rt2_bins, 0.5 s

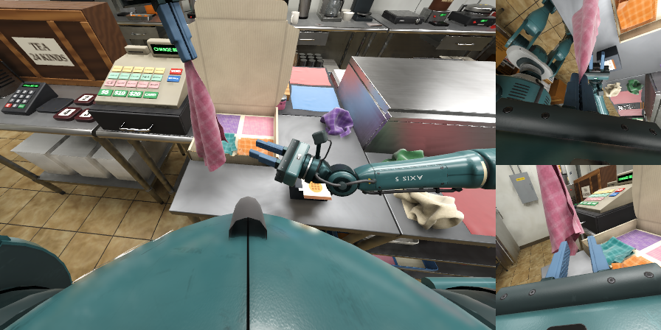R 405 -24 181, 46 89 0, 89 -46 0, 30. L 434 106 391, -31 -30 -90, 70 -72 0, 2. Base. Head 0 52. Camera 104 0 497, 62 0 -79, 0 -100 0

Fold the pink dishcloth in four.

0 128 128 128 128 128 128 186 128 128 128 128 128 128 255 128 128 128 128 128
